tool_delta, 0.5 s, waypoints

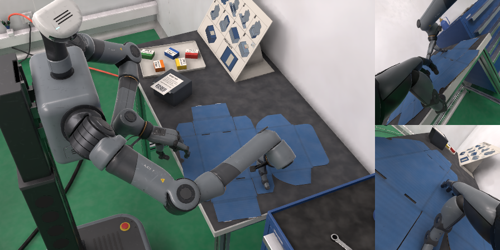R 224 1271 1050, 0 100 1, -24 -1 97, 96, tips 17 -37 106, 32 130 106, 6 131 107, -21 131 104. L -61 1232 1088, 37 93 -4, -92 37 10, 37, tips 17 -10 115, 27 -83 116, 6 -44 75, -13 -40 67. Base. Camera 1271, -1 70 71, 100 2 0

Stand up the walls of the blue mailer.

R518478506500501506500t501500501i500500500m500497502r500500500 L500500501500500500499t500500500i500500500m500500500r500500500
